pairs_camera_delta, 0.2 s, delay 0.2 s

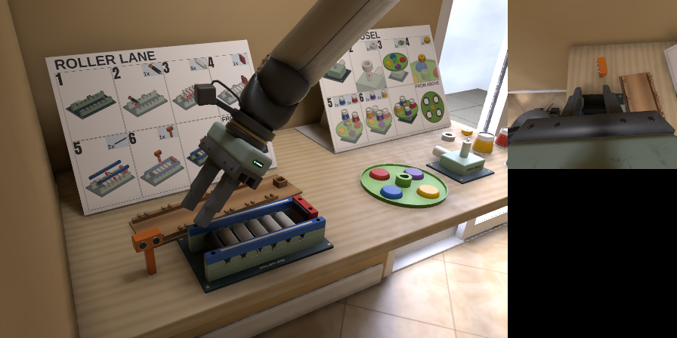R -81 58 565, -55 83 9, -50 -41 76, 38. Base. Camera 425, 1 -88 -47

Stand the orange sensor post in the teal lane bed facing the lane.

position x=-69 y=+3 z=-10 rotation rx=+0.0 ry=-1.2 rz=-0.7 | base forward=+0 left=+0 turn_left=+0.0
